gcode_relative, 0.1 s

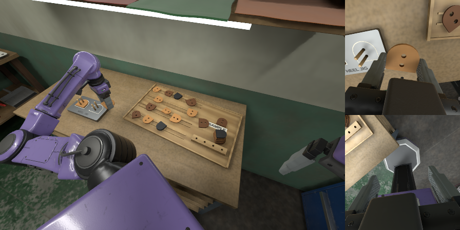R 326 -66 328, 0 0 -100, 0 -100 0, 94. L 159 635 100, -3 -3 -100, 12 -99 3, 59. Base. Head 50 51. Camera 99 59 597, 41 48 -78, 77 -64 0

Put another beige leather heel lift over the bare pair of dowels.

T2 G91 G1 X-8.9 Y14.6 Z-0.7 A0.2 B-0.4 C3.4 S49.1
